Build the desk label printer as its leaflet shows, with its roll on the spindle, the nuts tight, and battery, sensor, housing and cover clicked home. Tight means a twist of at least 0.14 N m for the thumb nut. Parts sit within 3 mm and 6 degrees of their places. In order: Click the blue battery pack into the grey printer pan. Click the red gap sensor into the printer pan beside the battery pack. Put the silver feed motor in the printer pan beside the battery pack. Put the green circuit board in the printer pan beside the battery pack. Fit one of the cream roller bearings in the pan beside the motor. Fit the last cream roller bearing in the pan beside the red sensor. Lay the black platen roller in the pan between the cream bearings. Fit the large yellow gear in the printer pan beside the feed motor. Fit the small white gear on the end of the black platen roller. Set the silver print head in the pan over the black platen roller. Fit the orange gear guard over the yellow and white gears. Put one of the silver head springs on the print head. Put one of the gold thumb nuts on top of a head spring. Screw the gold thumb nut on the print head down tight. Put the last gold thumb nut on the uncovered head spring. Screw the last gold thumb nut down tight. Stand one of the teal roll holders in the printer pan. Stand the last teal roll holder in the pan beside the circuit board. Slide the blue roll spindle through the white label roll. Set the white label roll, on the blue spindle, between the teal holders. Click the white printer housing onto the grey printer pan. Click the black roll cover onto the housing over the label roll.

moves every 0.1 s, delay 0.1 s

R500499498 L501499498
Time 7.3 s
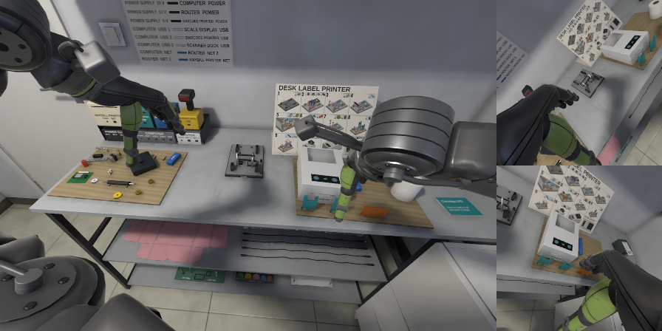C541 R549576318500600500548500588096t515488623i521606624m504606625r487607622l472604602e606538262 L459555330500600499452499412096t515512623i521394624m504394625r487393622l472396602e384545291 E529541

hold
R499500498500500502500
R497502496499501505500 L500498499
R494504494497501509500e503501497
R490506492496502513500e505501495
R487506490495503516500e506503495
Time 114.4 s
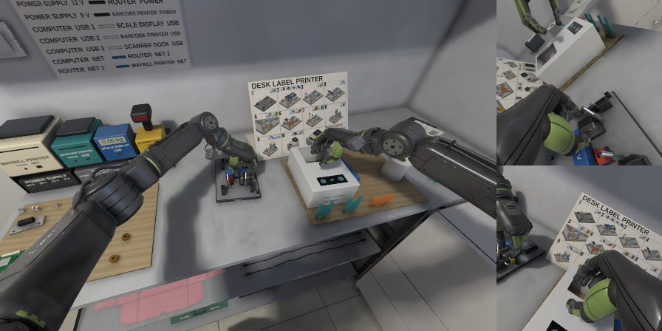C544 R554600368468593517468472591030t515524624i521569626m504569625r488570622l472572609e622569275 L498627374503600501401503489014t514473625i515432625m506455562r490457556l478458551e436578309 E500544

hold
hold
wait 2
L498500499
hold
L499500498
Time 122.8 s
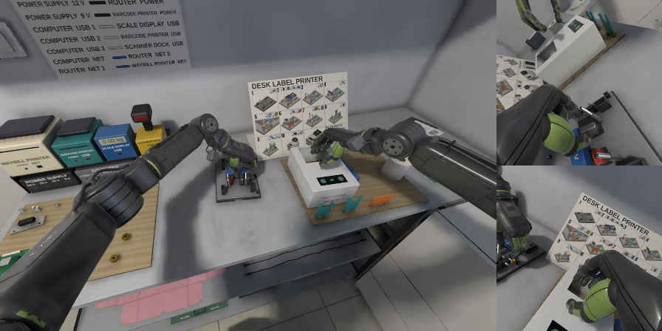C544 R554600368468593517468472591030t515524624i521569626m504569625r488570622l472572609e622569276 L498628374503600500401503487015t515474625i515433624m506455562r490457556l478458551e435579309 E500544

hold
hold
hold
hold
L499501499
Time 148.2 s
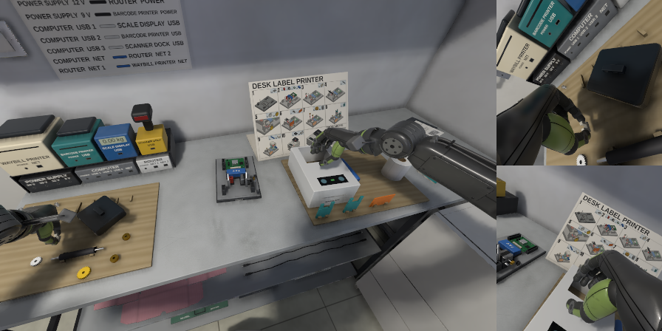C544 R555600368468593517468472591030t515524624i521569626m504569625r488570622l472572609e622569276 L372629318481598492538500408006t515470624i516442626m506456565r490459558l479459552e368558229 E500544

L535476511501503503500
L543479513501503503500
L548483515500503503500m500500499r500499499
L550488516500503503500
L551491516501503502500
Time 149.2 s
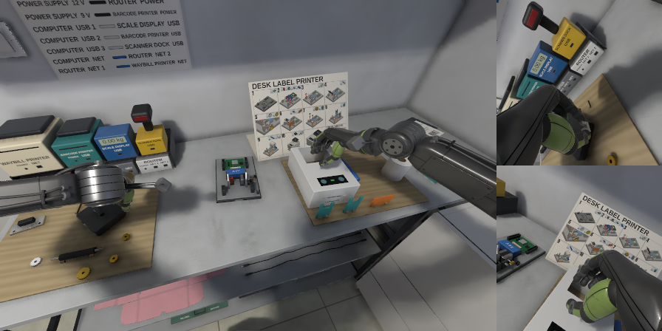C544 R554600368468593517468473591030t515524624i521569626m504569625r488570622l472572609e622568275 L421615334471596497528505404006t515470624i516442626m506455563r490458556l478458551e377548272 E500544

L552497516501502502500e538496548
L551499516501502502500e541498544
L551499516501503502500e543499539
L551499516501503501500e545500534
L550499515501502501500e548503530
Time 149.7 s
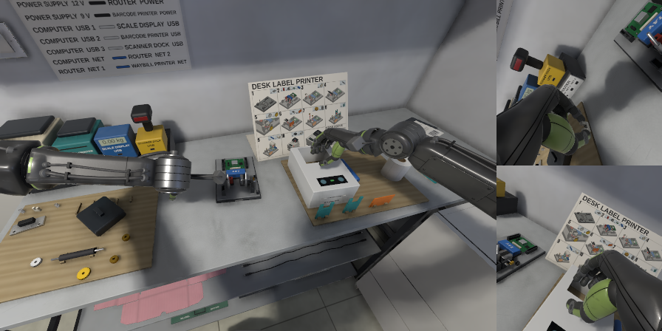C544 R554601368468593517468472591030t515524624i521569626m504569625r488570622l472572609e622569275 L449615344467594500523508403006t515470624i516442626m506455563r490458556l478458551e398547297 E500544

L550497515501502502500e549502526
L550496515501503502500t502487496r500499499
L550496515501503502500
L549494516501503502500
L549493515502503502500e551501510
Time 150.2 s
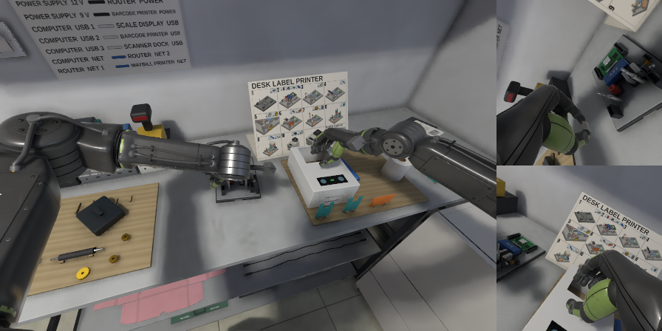C544 R554600368468593517468472591030t515524624i521569626m504569625r488570622l472572609e622569275 L474614352463593502519510402006t515469624i516442626m506455563r490457556l478458551e425548310 E500544

L549493514502503502500e550500506
L545496514502503502500e549503503
L539500512502503502500
L528507509502503502500e532515499
L518514506e521523498
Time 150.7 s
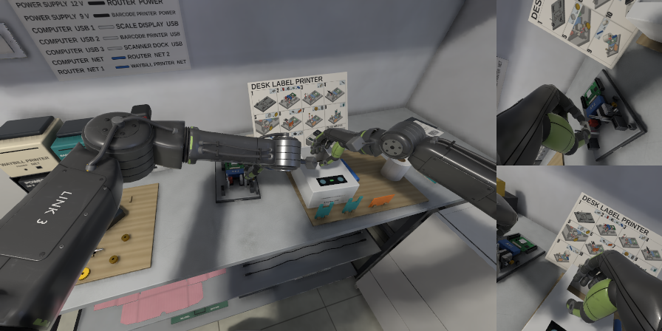C544 R554601368468593517468472591030t515524624i521569626m504569625r488570622l472572609e621569275 L502613361458591507513513402006t515469624i516442626m506455563r490457556l478458551e451550313 E500544

L508518503501501500500e510527498
L502519500e503525498
L499515499e501519498
L499511498e502513499
L499503499e500507499
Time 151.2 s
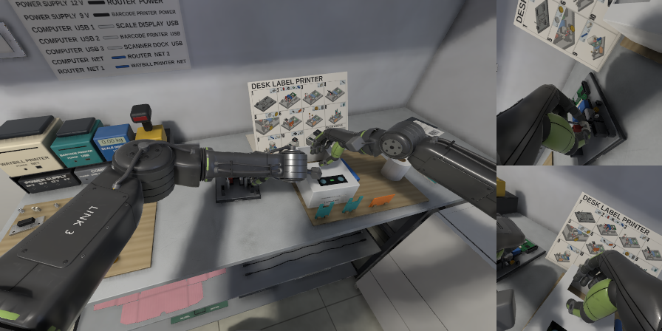C544 R554601368468593517468472591030t515524624i521569626m504569625r488570622l472572609e622569275 L506622363458590508512514402006t516469624i516442626m506455563r490457556l478458551e457562312 E500544

L499500499e500504499
Le502499500
hold
hold
hold
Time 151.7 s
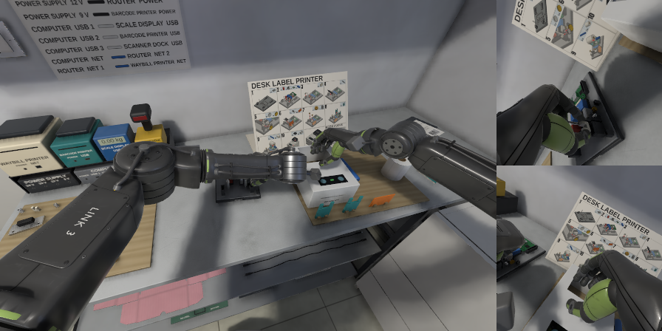C544 R554600368468593517468472591030t515524624i521569626m504569625r488570622l472572609e622569275 L505623363458590508512514402006t516469624i516442626m506455563r490457556l478458551e457563312 E500544

hold
L498499499
L497499499
hold
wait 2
L499499499500499501500
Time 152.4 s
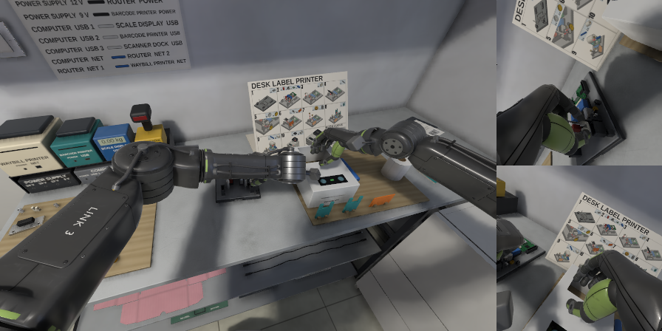C544 R554600368468593517468472591030t515524624i521569626m504569625r488570622l472572609e622569275 L505623363458590508512514402006t516469624i516442626m506455563r490457556l478458551e456563312 E500544

L499501498501498501500e507508499
L499503498501498501500e505512498
L499504498e504511498
L500502499e503508498
L501501499e503508498
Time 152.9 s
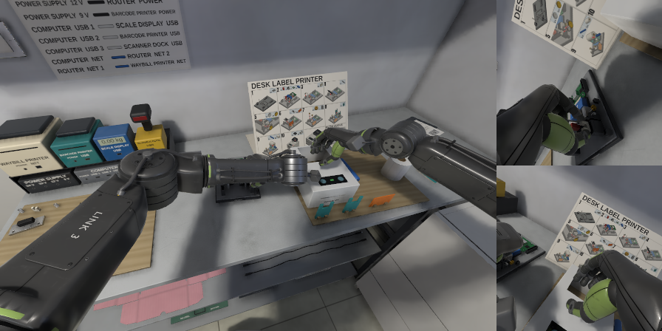C544 R554600368468593517468472591030t515524624i521569626m504569625r488570622l472572609e621569275 L505624362456590508514515402006t516469624i516442626m506455563r490457556l478458551e457567312 E500544

L500500499501500497500e498509499
L498499499501501493500e488509500
L496498499501501491500
L496498499502501491500
L496499499502501491500
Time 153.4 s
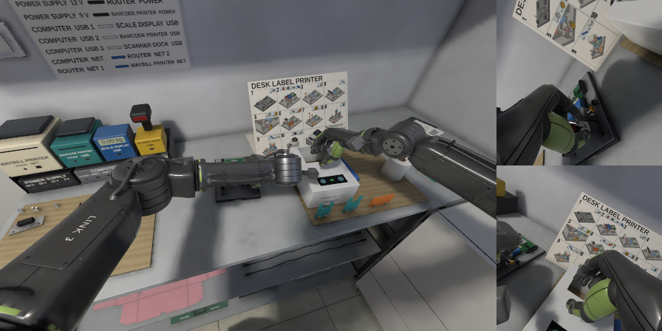C544 R554600368468593517468472591030t515524624i521569626m504569625r488570622l472572609e621569275 L505624362464593509514515402006t516469624i516442626m506455563r490457556l478458551e453571311 E500544

L496499498501501492500
L497499498499501494500
L498499498498501497500
L498499498496500499500
L499500500493500499500
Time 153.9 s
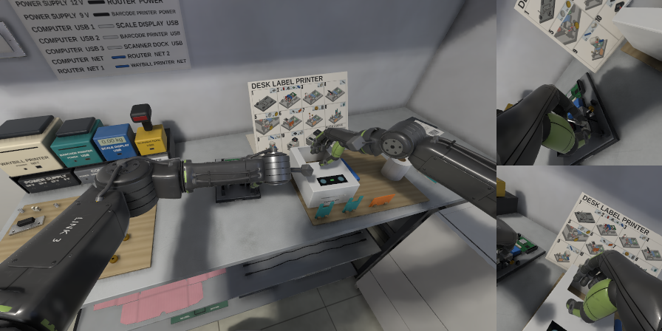C544 R554600368468593517468472591030t515524624i521569626m504569625r488570622l472572609e622569275 L505625362476597509514513402006t516469624i516442626m506455563r490457556l478458551e446572311 E500544

L499500501492500499500
L499501501493500499500
L499502501496500499500
L499503500
L498502499t503488497
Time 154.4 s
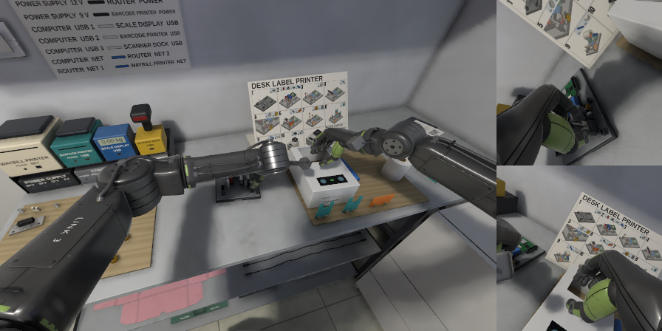C544 R554600368468593517468472591030t515524624i521569626m504569625r488570622l472572609e622569275 L505626363477597498515502401006t516469624i516442626m506455563r490457556l478458551e447572311 E500544

hold
L499499499
hold
hold
Lt501487496
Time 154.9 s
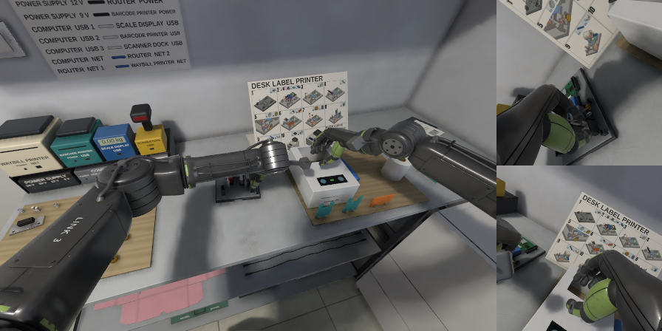C544 R554600368468593517468472591030t515524624i521569626m504569625r488570622l472572609e622569275 L505626363477597498515502401006t517470624i516442626m506455562r490457556l478458551e447572311 E500544

hold
hold
Lt500493498i501507497
L498499499t500499500i500501500
Lt500502500i500498500
Lt500504500i499496500
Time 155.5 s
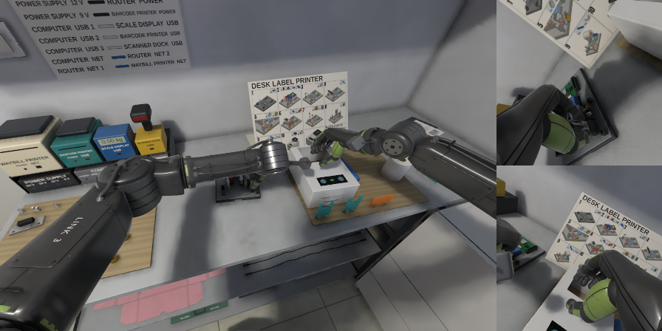C544 R554600368468593517468472591030t515524624i521569626m504569625r488570622l472572609e622569275 L504626363477597498514502401007t516470624i516441626m506455562r490457556l478458551e447572311 E500544

Lt500506500i499491499m500500502r500501502l500501501
Lt499506500m500501505r500501504l500501504
Lt499500500i499495500m500503506r500502507l500501503
Li500499500m500501504l501501505
L499498499m500500502l500500503
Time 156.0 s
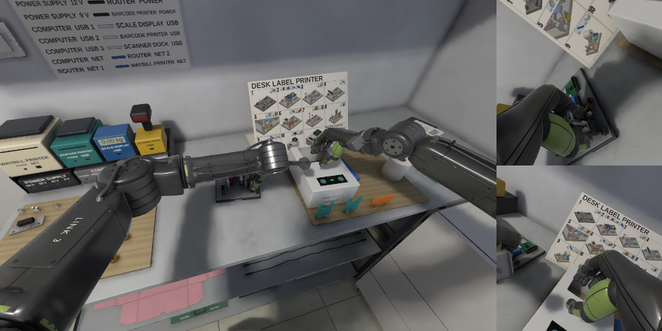C544 R554600368468593517468472591030t515524624i521569626m504569625r488570622l472572609e622569275 L504626363477597498515502401017t516477624i515432625m506456567r490459560l478459554e447572311 E500544

L499496499m500500502r500500502l500500503
L499493499m500500502r500500502l500500502
L499488499m500500502r500500502
L499483499m500500502r500500502
L499477499m500500502l501500501
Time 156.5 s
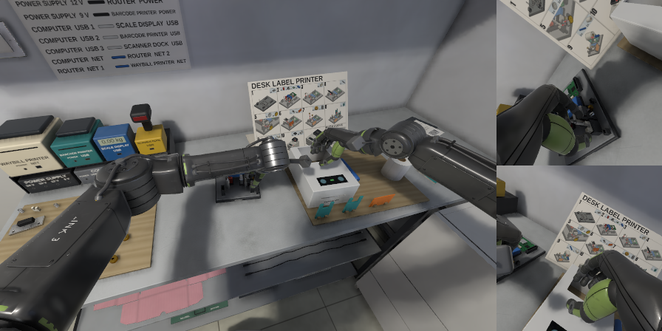C544 R554600368468593517468472591030t515524624i521569626m504569625r488570622l472572609e622569275 L504623363477597498515502401014t515474624i515432625m506457570r490460564l478460558e446571311 E500544

L499473498m500500502
L498471498m500500502
L492474498499498500500m500500502l500501501
L483479498500495499500
L473486497500493498500t500504500i500496500m500499501e480493500
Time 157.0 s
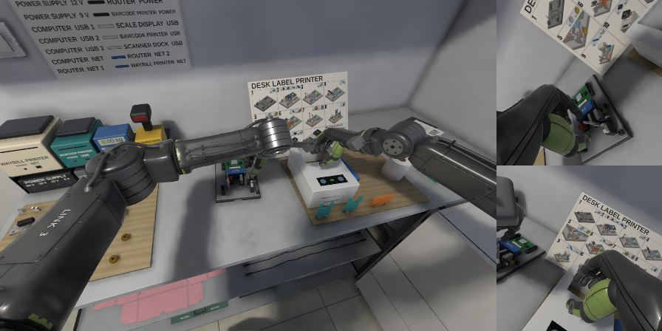C544 R554600368468593517468472591030t515524624i521569626m504569625r488570622l472572609e622569275 L503610362477597498516501401014t515474624i515432625m507457573r490460566l479460559e445565313 E500544

L462494495500490498500e472497498
L454499495500488498500e468502496
L450503494500488498500e462507492
L448504493501489498500e462507490
L447505493501490499500e460504487
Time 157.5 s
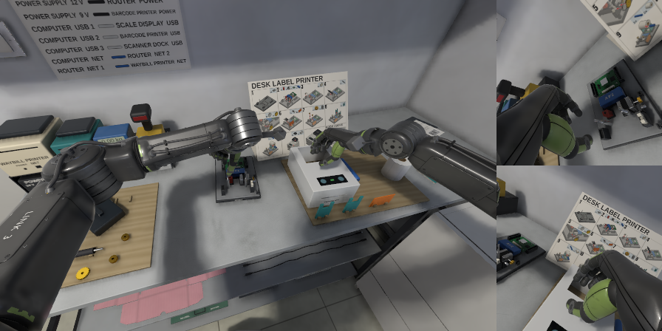C544 R554600368468593517468473591030t515524624i521569626m504569625r488570622l472572609e622569275 L482607360482598495534501406020t515478624i515428625m507456574r490460566l479461560e428565311 E500544

L447505493500490499500e462504485
L447505493500490498500e463502483
L447505494500490498500
L447504494501491499500
L447503493501492499500
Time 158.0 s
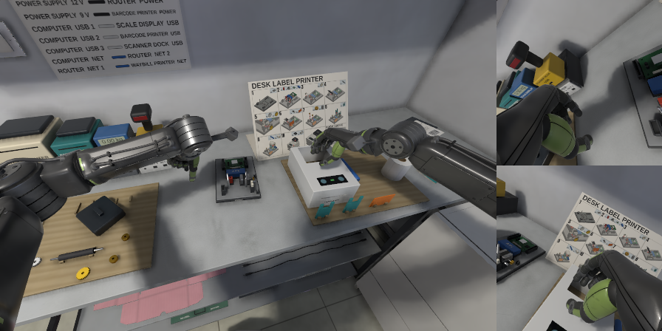C544 R554600368468593517468472591030t515524624i521569626m504569625r488570622l472572609e622569275 L454610357487599493551501414021t515478624i515428625m507456574r490460566l479461560e406567301 E500544

L448503493501492499500
L448502493501491499500
L447501493501491499500e473496474
L447500493501492499500e474493473
L448499493501492499500e477494473
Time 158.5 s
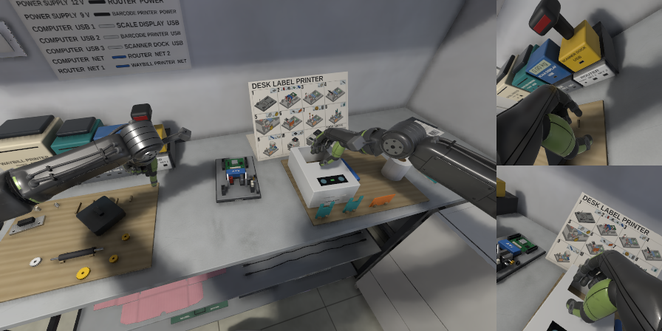C544 R554600368468593517468472591030t515524624i521569626m504569625r488570622l472572609e622569275 L428612354490599493564501423021t515478624i515428625m507456574r490460566l479461560e389567287 E500544

L448500493501492499500e480494474
L447500493501491499500
L447500493501491499500
L448500493501491499500
L448501493501491499500
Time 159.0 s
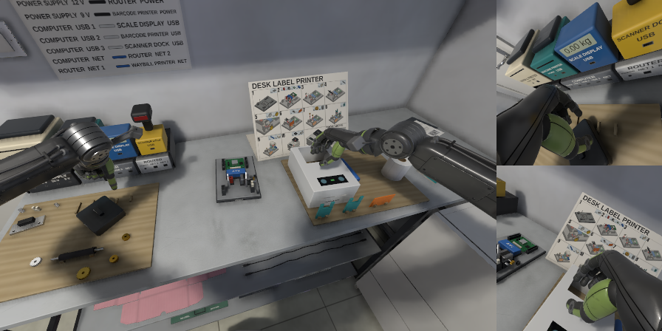C544 R554600368468593517468472591030t515524624i521569626m504569625r488570622l472572609e622569275 L396613351494600493576500435021t515478624i515428625m507456574r490460566l479461560e378563272 E500544

L449501493502491499500
L449502492502491499500
L449503492502491500500
L449505493502490500500
L449507493502489499500
